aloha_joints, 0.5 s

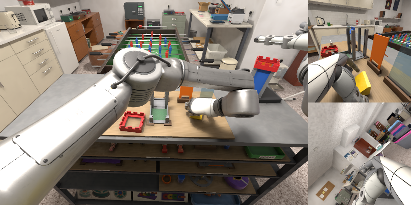R joints -24 130 51 142 -144 89 15, 530 -318 390, 97 24 1, 24 -97 7, 104, tips 9 -10 133, 25 112 135, 7 113 135, -11 113 131. L joints 105 -4 -91 56 -115 99 -12, 632 -193 46, 56 -14 -82, -25 -97 0, 50, tips 11 -6 134, 16 -96 136, 6 -47 80, -11 -44 71. Torso joints 655. Camera 141 -3 485, 78 1 -63, 0 -100 0
[1.825, -0.074, -1.585, 0.982, -2.013, 1.729, -0.217, 0.48, 0.011, -0.006, 0.134, 0.016, -0.096, 0.136, 0.006, -0.047, 0.080, -0.011, -0.044, 0.071, -0.417, 2.274, 0.896, 2.485, -2.511, 1.554, 0.258, 1.00, 0.009, -0.010, 0.133, 0.025, 0.112, 0.135, 0.007, 0.113, 0.135, -0.011, 0.113, 0.131, 0.655]

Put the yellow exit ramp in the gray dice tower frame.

[1.824, -0.073, -1.586, 0.983, -2.012, 1.728, -0.217, 0.36, 0.012, -0.015, 0.134, 0.016, -0.087, 0.136, 0.006, -0.047, 0.081, -0.011, -0.044, 0.072, -0.417, 2.275, 0.896, 2.485, -2.511, 1.555, 0.259, 1.00, 0.009, -0.010, 0.133, 0.025, 0.112, 0.135, 0.007, 0.113, 0.135, -0.011, 0.113, 0.131, 0.655]
